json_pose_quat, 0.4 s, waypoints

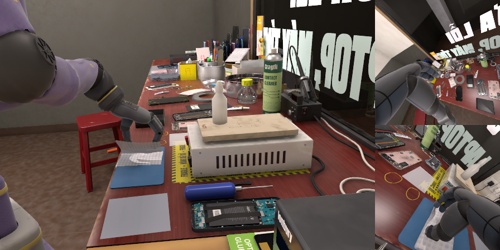R 353 -257 36, 1 1 -100, 66 -75 0, 43, tips 17 11 105, 26 70 106, 7 70 106. L 500 -28 636, 0 0 -100, -100 0 0, 83, tips 17 11 104, 26 -92 107, 7 -92 107. Camera -69 -799 315, 69 64 -34, 66 -75 -6
{"right": {"position": [0.353, -0.257, 0.036], "rotation": [0.002, -0.937, -0.350, -0.009], "gripper": 0.043, "thumb": [0.017, 0.011, 0.105], "index": [0.026, 0.070, 0.106], "middle": [0.007, 0.070, 0.106]}, "left": {"position": [0.500, -0.028, 0.636], "rotation": [0.001, 0.707, -0.707, -0.001], "gripper": 0.083, "thumb": [0.017, 0.011, 0.104], "index": [0.026, -0.092, 0.107], "middle": [0.007, -0.092, 0.107]}}

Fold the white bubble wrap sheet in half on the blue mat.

{"right": {"position": [0.351, -0.258, 0.030], "gripper": 0.044, "thumb": [0.017, 0.010, 0.105], "index": [0.026, 0.069, 0.106], "middle": [0.007, 0.069, 0.106]}}
